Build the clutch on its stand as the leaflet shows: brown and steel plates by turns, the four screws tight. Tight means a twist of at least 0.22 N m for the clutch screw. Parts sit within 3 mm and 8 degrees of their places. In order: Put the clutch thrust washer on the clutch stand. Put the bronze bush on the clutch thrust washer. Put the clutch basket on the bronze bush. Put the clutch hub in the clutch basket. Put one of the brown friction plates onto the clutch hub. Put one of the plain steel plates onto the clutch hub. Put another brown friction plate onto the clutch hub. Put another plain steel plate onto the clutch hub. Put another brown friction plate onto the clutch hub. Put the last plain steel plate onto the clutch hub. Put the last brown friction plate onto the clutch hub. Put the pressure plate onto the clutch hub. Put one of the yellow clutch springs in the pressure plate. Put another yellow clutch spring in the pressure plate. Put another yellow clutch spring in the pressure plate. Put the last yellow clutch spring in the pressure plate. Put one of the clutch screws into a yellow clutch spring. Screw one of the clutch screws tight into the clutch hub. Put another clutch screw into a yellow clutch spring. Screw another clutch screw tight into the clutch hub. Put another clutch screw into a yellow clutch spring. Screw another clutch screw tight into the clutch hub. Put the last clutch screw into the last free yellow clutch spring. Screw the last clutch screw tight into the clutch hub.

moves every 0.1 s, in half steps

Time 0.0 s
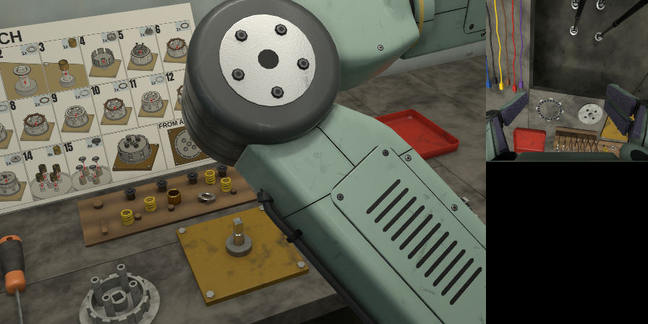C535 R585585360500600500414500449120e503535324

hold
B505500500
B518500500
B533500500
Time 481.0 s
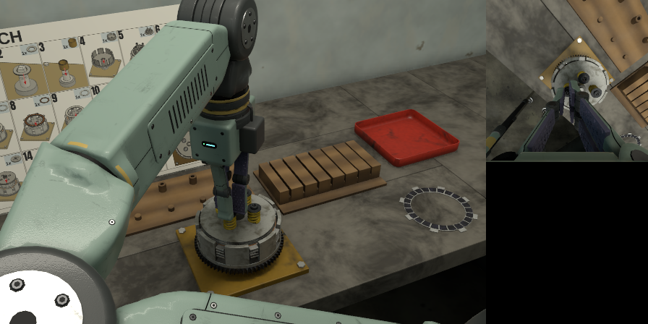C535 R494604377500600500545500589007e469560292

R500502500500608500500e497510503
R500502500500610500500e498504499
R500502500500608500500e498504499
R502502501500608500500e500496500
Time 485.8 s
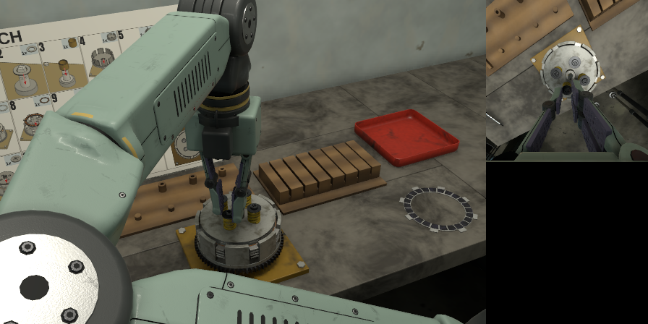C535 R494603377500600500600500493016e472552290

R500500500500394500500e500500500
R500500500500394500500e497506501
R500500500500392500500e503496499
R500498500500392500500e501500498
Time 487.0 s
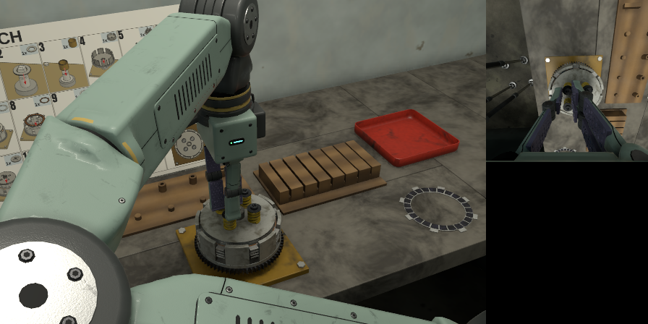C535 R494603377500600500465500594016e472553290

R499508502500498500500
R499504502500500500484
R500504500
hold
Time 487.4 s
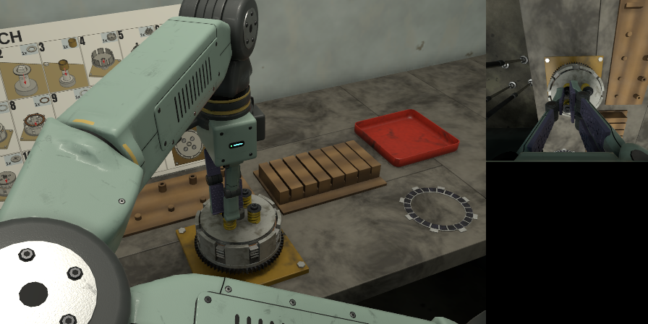C535 R494604377500600500465500594008e472553290

hold
hold
hold
hold
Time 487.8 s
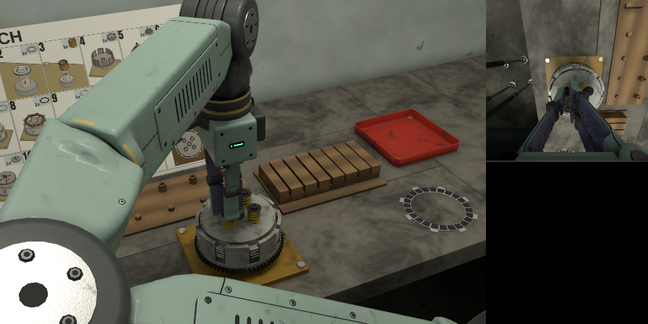C535 R494604377500600500465500594007e472553290

hold
R499502502500524500500e492520506
R499502502500554500500
R500502500501580498500
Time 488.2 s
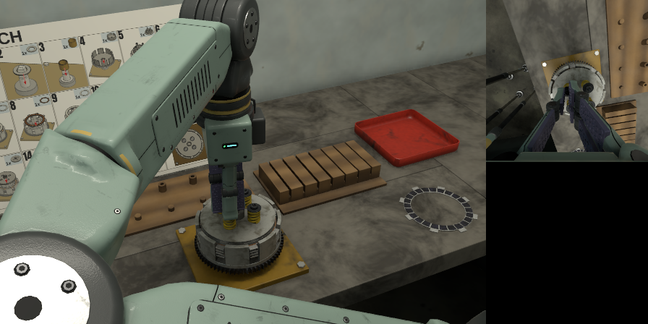C535 R494604377500600500490500600006e471556291

R500502500501600498500
R499502502500610500500e494516504
R499502502500610500500
R499502502500610500500e500498500
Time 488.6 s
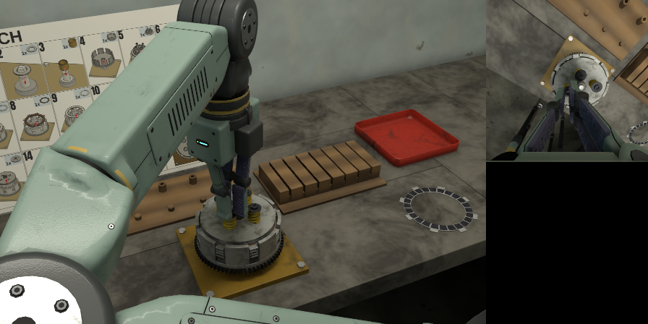C535 R494604377500600500564500577006e469561292

R499502502500612500500e500500500
R499502502500610500500e503492497
R499502502500612500500e497504501
R499502502500610500500e497504501
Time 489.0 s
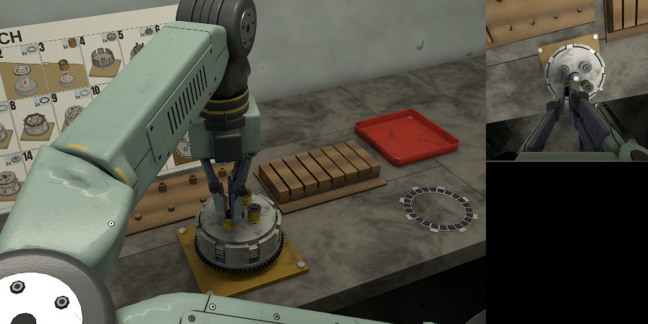C535 R494604377500600500600500505006e469561292

R502502501500612500500e497504501
R502502501500612500500e501498498
R501502503500610500500e500500500
R501502503501608498500e501498498
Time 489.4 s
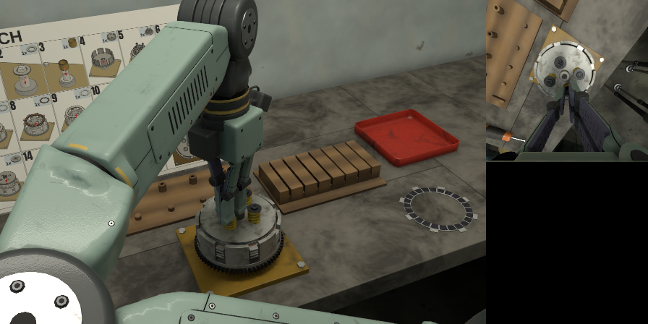C535 R494604377500600500572500430006e469561293

R500502500501610498500e501500498
R502502501500608500500e501498498
R502502501500608500500e500502500
R502502501500612500500e497510503
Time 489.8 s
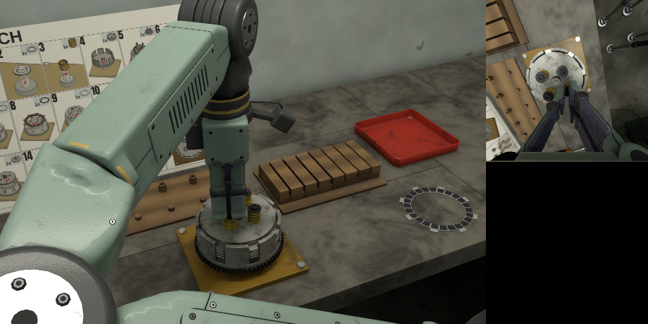C535 R494604377500600500499500400006e469561293

R503502499500612500500e498504499
R503502499500612500500e498502499
R503502499501608498500e501496496
R500500500500496500500e500500500
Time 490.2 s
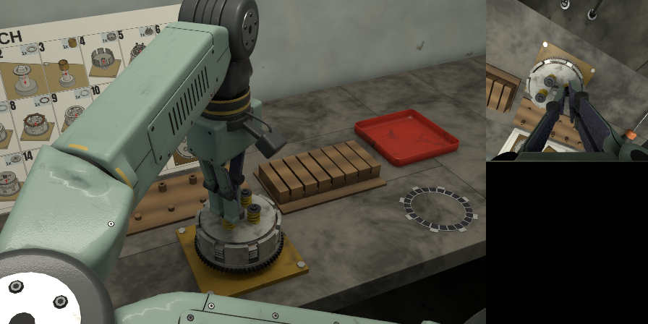C535 R494604377500600501434500425006e469561292

hold
hold
hold
hold
R496498501502496501514
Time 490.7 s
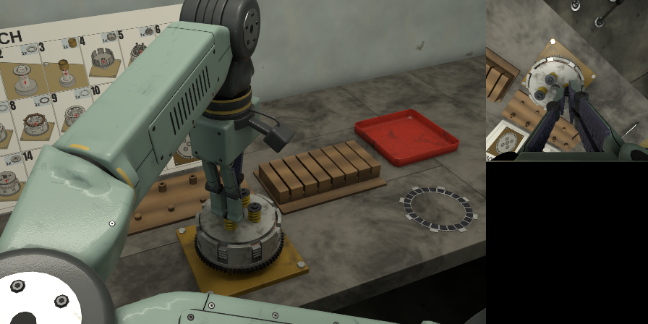C535 R495604377500600500451500413006e469561293

R496498501502494501518
R497496501499482502500
R497496501499468502500
R497496501502460501500
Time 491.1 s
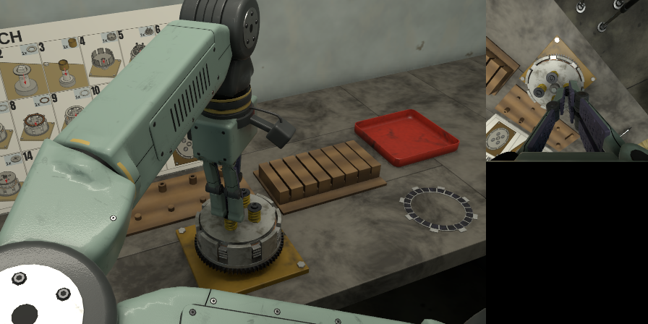C535 R495604377500600500464500407007e469560293

R497496501502462501500
R498496499499476502500
hold
hold
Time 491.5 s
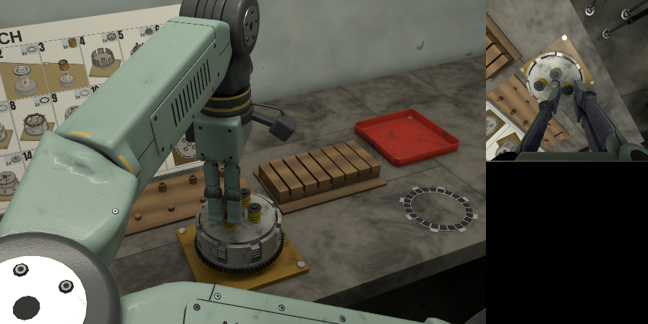C535 R494603378499600500478500402024e470558292

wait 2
R501502498
R501502496
R501504496
R501504498
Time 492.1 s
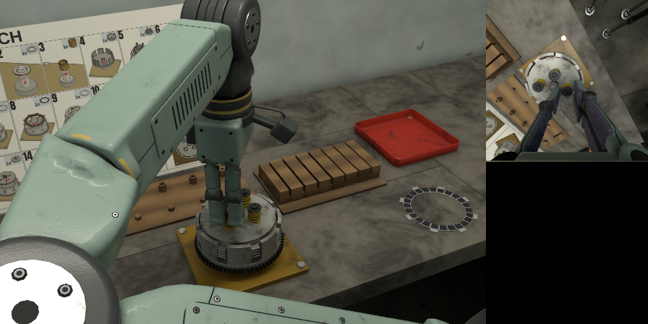C535 R495604377499600500478500402024e470558292

R500506500
R500506500
R500504500
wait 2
R500502500
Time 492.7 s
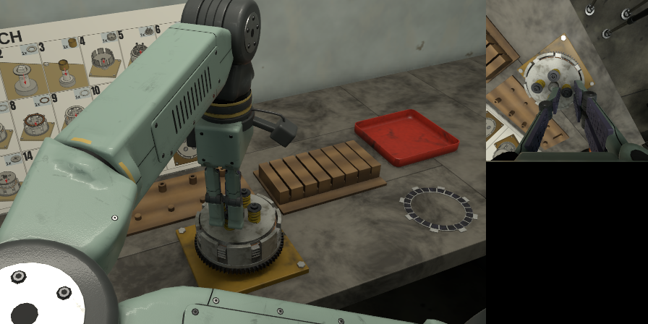C535 R495605377499600500478500402024e470559292

R502504501500500500476
hold
hold
hold
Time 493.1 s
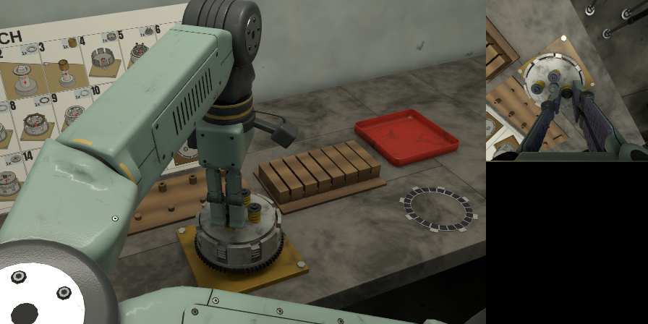C535 R495606377499600500478500402018e470559292

hold
hold
hold
hold
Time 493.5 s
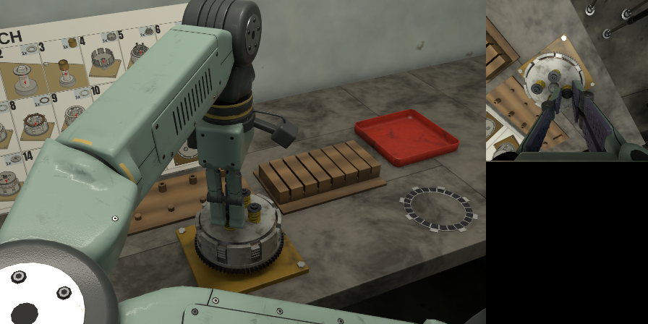C535 R495606377499600500478500402018e470559292

hold
hold
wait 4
R500500500500504500500
R500500500500508500500
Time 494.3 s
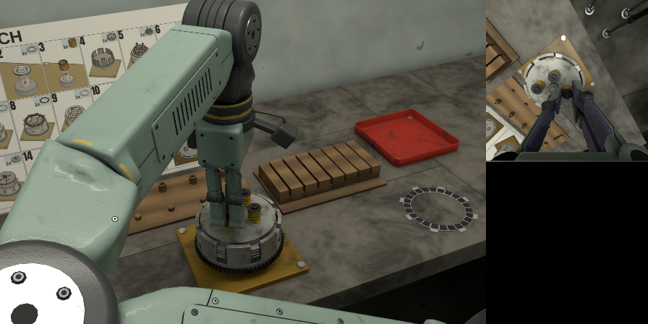C535 R495606377499600500477500403017e470559292

R500500500500510500500
R500500500500510500500
R500500500500510500500
R503500499500510500500
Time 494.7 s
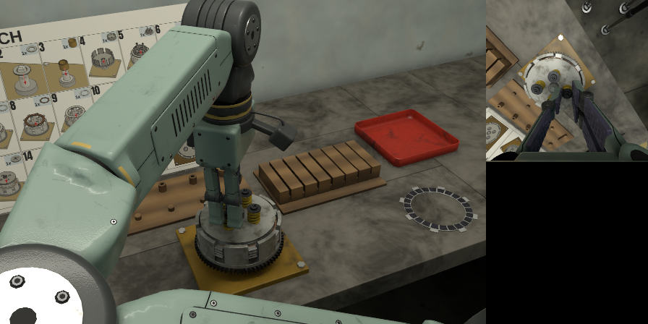C535 R494606377499600500470500405017e469560292

R503500499501510498500
R503500499501510498500
R503500499500512500500
R503500499500512500500
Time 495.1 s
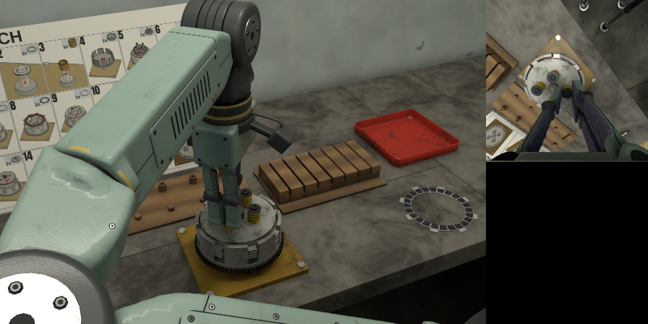C535 R494606377499600501464500407017e469561292

R503500499498510499500
R503500499498510499500
R503500499498508499500
R503500499501508498500
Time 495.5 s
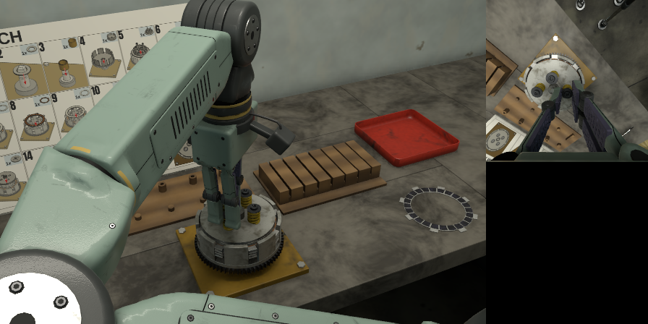C535 R494606377499600500459500409017e469561292

hold
R504500499500506500500
hold
R504498499498504499500
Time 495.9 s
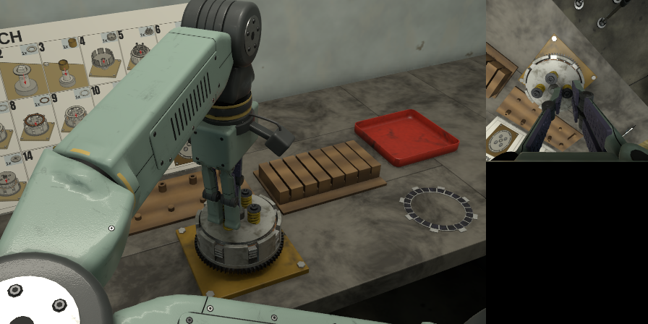C535 R494606377499600500457500410017e469561292

R504498499499504497500
R504498499501506498500
hold
R503498499500504500500
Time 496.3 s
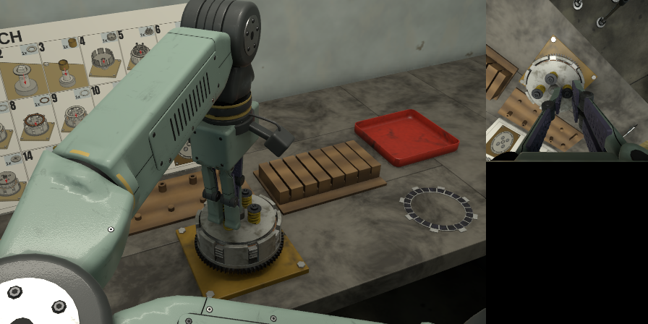C535 R494606377499600500454500411017e469562292

hold
R503498499500504500500
hold
hold
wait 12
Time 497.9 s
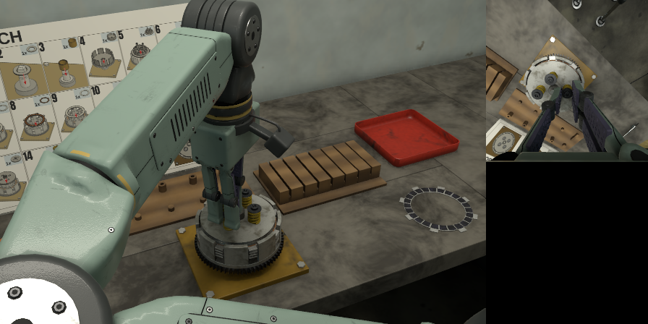C535 R494606377499600501453500412017e469562292

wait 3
R503498499499502497500
R503498499499504497500
R503498499500506500500
hold
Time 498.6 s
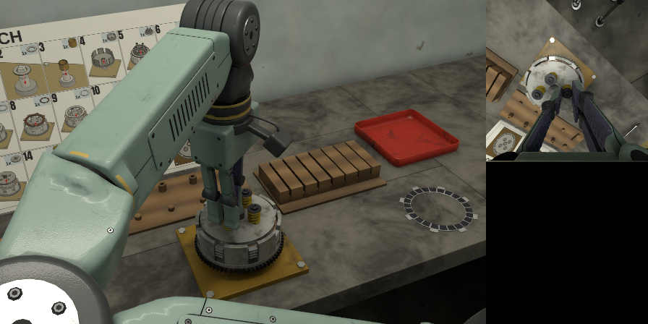C535 R494606377499600500452500413017e469562292

R502498501500504500500
R502498501498504499500
R500498500498506499500
hold
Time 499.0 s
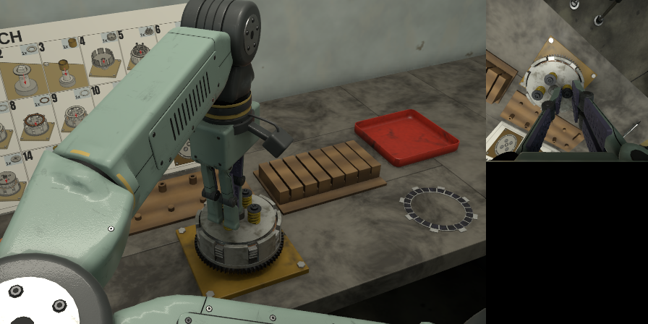C535 R494606377499600500449499414017e468562293

R500498500500504500500
R502498501500504500500
R502498501500506500500
hold
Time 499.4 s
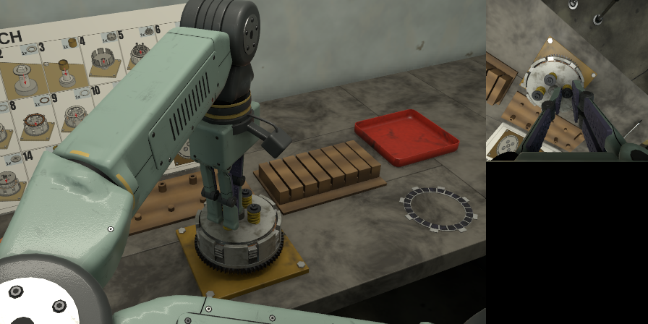C535 R494606377499600500447499415017e468563293

R502498501500504500500
R502498501500504500500
R502498501501506498500
hold
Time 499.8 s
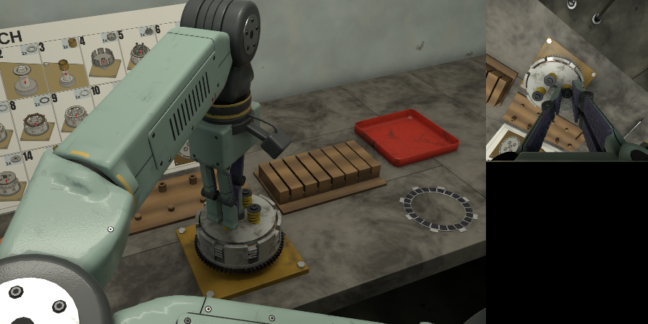C535 R494606377499600500446499416017e468563293

R503498499500506500500
hold
R503498499500504500500
R503498499501504498500
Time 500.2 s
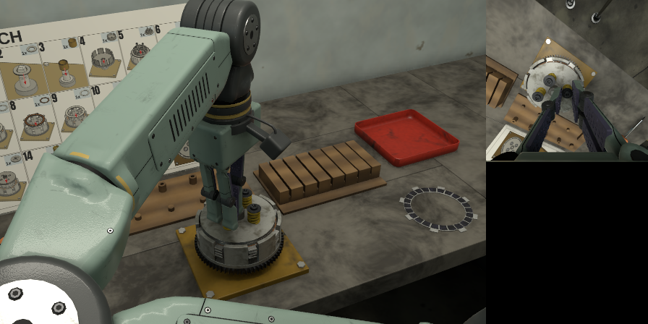C535 R494606377499600500444499417017e468563293

hold
R503498499500504500500
hold
hold
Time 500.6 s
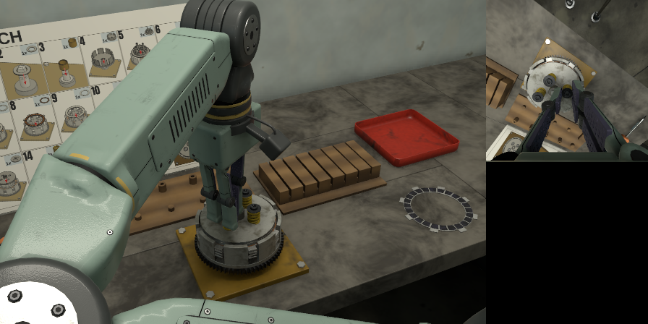C535 R494606377499600500443500418017e468563293

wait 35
R500500500500500500500
hold
hold
hold
R500500500500502500514
R500500500500502500506
hold
R500500500500500500500
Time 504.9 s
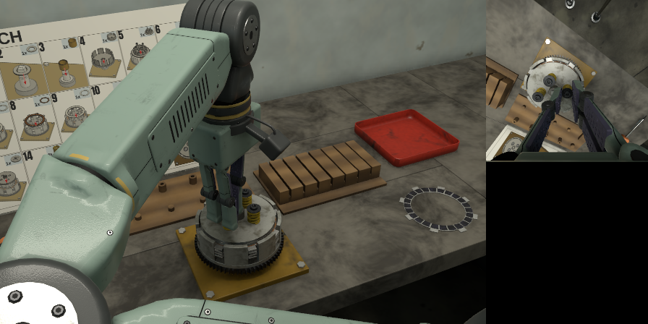C535 R494606377499600500443500418018e468563293

hold
hold
hold
hold
R503494499
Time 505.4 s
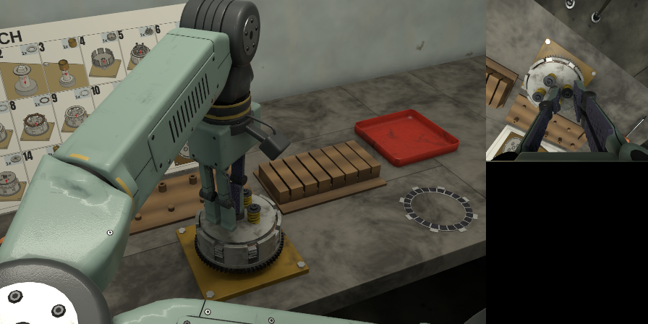C535 R494606377499600500443500418023e468563293

R503488499500502500500
R502482501
R500476500500502500519
R499470497500502500500e509470492
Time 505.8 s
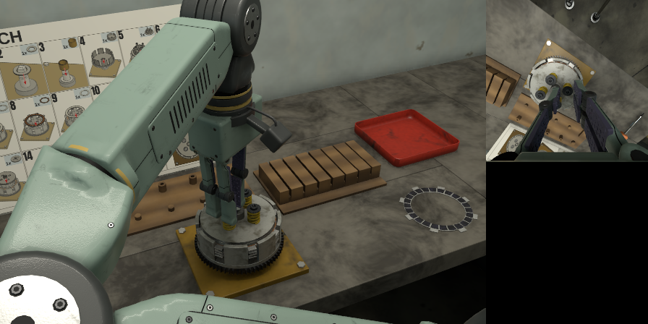C535 R495602377499600500442500419024e469562293

R495464490500504500540e516454482
R487458477499512497538
R480456466499518497540
R472458452501524498540e506500456
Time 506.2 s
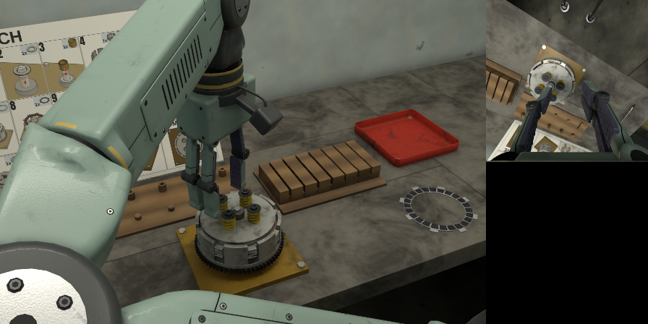C535 R492593373500600500435500424057e471556288

R467464440500528500540e512494441
R462472432500528500540e517492430
R462482430498526499540e525486426
R464486433498524499537e522496434
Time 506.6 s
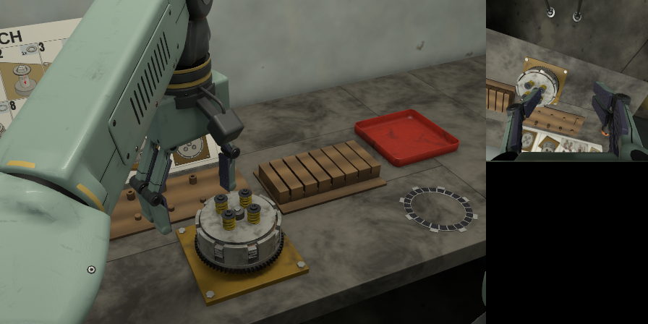C535 R484587358500600500421501439092e475555273

R469488443498522499500e521496444
R478494459500516500500e520490458
R486496474499510502500e518488472
R492498487
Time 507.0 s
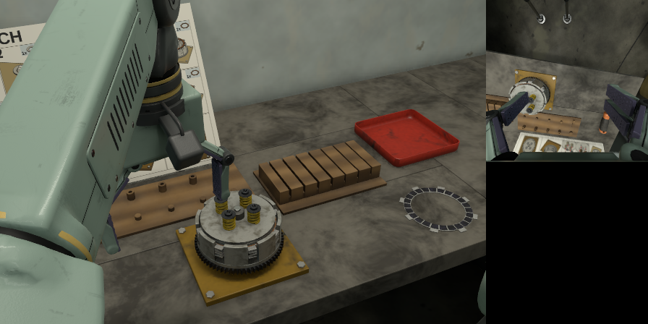C535 R479585349500600500414501449120e479553263

R497500497
hold
hold
hold
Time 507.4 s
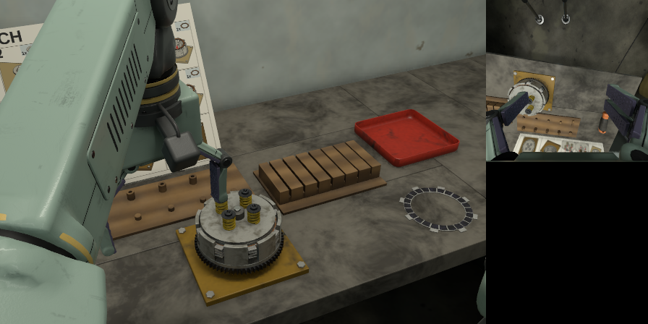C535 R479585348500600500414500449120e479553263

hold
hold
hold
hold
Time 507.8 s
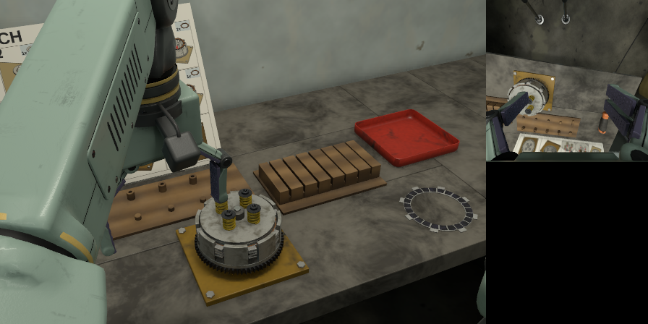C535 R479585349500600500414500449120e479553263

done
